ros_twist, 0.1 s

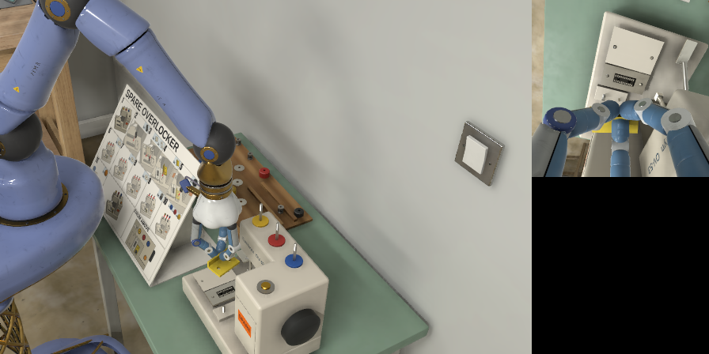R 277 -350 177, 0 -4 -100, 89 -46 2, 4, tips 0 -10 145, 8 4 145, -10 6 146. Base. Camera -289 -1026 1037, 57 56 -61, 72 -69 4

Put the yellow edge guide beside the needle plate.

twist: {linear: {x: -0.003, y: -0.076, z: -0.148}, angular: {x: -0.04, y: -0.04, z: -0.70}}
gripper: {position: 0.000}
thumb: {thumb_x: 0.000, thumb_y: 0.000, thumb_z: 0.000}
index: {index_x: 0.000, index_y: 0.000, index_z: 0.000}
middle: {middle_x: 0.000, middle_y: 0.000, middle_z: 0.000}
cmd_vel: {linear: {x: 0.000, y: 0.000}, angular: {z: 0.00}}
